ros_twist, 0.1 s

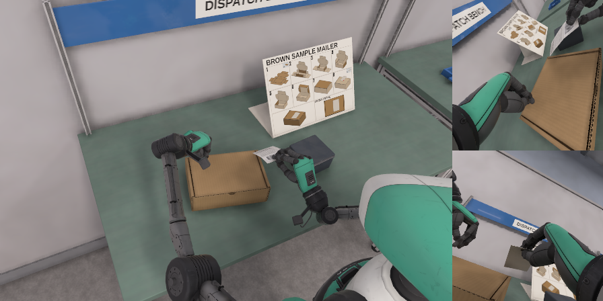R 492 -156 1045, 96 11 -26, 27 -14 95, 0, tips 15 41 123, 24 50 125, 7 53 125, -10 43 56, -22 42 51. L 633 23 1005, 8 -19 -98, -40 89 -20, 0, tips 12 -53 120, 21 -42 122, 3 -56 127, -13 -51 122, -28 -53 109. Base. Camera 31 397 1834, 53 -41 -74, -55 -84 7

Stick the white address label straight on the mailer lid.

right_twist: {linear: {x: 0.042, y: 0.139, z: -0.006}, angular: {x: 0.00, y: -0.03, z: -0.15}}
right_gripper: {position: 0.000}
right_thumb: {thumb_x: 0.000, thumb_y: 0.000, thumb_z: 0.000}
right_index: {index_x: 0.000, index_y: 0.000, index_z: 0.000}
right_middle: {middle_x: 0.000, middle_y: 0.000, middle_z: 0.000}
right_ring: {ring_x: 0.000, ring_y: 0.000, ring_z: 0.000}
right_little: {little_x: 0.000, little_y: 0.000, little_z: 0.000}
left_twist: {linear: {x: 0.000, y: 0.000, z: 0.000}, angular: {x: 0.00, y: 0.00, z: 0.00}}
left_gripper: {position: 0.000}
left_thumb: {thumb_x: 0.000, thumb_y: 0.000, thumb_z: 0.000}
left_index: {index_x: 0.000, index_y: 0.000, index_z: 0.000}
left_middle: {middle_x: 0.000, middle_y: 0.000, middle_z: 0.000}
left_ring: {ring_x: 0.000, ring_y: 0.000, ring_z: 0.000}
left_little: {little_x: 0.000, little_y: 0.000, little_z: 0.000}
cmd_vel: {linear: {x: 0.000, y: 0.000}, angular: {z: 0.00}}
